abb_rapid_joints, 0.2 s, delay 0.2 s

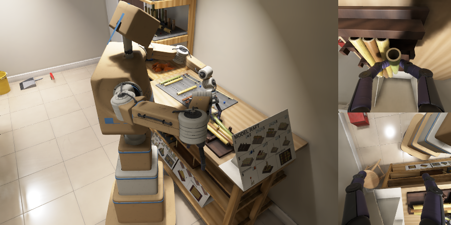R joints 102 41 -103 123 -84 6 61, 316 -276 204, -4 -4 -100, -35 94 -3, 126, tips 0 -74 146, 0 74 147. L joints 75 28 -103 65 -37 13 -17, 515 152 81, 20 -51 -83, 85 51 -11, 18, tips 0 17 146, 0 -17 146. Torso joints 586. Base. Camera 165 -1003 1010, 3 80 -60, 100 -3 1
T_ROB_R: MoveAbsJ [101.5,41.0,-102.6,123.0,-83.7,5.7,60.6], vmax, fine, tool0;
T_ROB_R: g_MoveTo 126.1;
T_ROB_R: Set_thumb [0.0,-74.4,146.1];
T_ROB_R: Set_index [0.0,73.7,146.7];
T_ROB_L: MoveAbsJ [75.2,27.5,-103.0,64.7,-36.8,12.7,-16.8], vmax, fine, tool0;
T_ROB_L: g_MoveTo 18.1;
T_ROB_L: Set_thumb [0.0,17.5,145.7];
T_ROB_L: Set_index [0.0,-17.3,146.2];
Set_torso [586.2];
Set_base [0.0,0.0,0.0];

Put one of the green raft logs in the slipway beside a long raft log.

T_ROB_R: Set_index [0.0,73.6,146.8];
T_ROB_L: MoveAbsJ [75.1,27.5,-103.1,64.6,-36.8,12.7,-16.9], vmax, fine, tool0;
T_ROB_L: g_MoveTo 24.8;
T_ROB_L: Set_thumb [0.0,21.7,145.8];
T_ROB_L: Set_index [0.0,-21.6,146.3];
Set_base [-0.1,-0.1,0.0];
